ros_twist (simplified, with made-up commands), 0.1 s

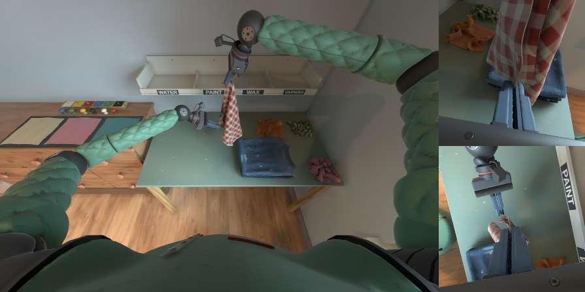R 754 -32 1286, 18 32 -93, 98 0 18, 3. L 751 13 1019, 4 -88 -48, -100 -4 -1, 2. Base. Head 0 52. Camera 142 0 1621, 61 0 -79, 0 -100 0

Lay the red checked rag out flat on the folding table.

right_twist: {linear: {x: 0.015, y: 0.016, z: -0.023}, angular: {x: -0.23, y: -0.04, z: 0.52}}
right_gripper: {position: 0.001}
left_twist: {linear: {x: -0.002, y: 0.091, z: 0.030}, angular: {x: 0.14, y: -0.05, z: 0.08}}
left_gripper: {position: 0.005}
cmd_vel: {linear: {x: 0.000, y: 0.000}, angular: {z: 0.00}}
head: {pan: 0.00, tilt: 0.00}
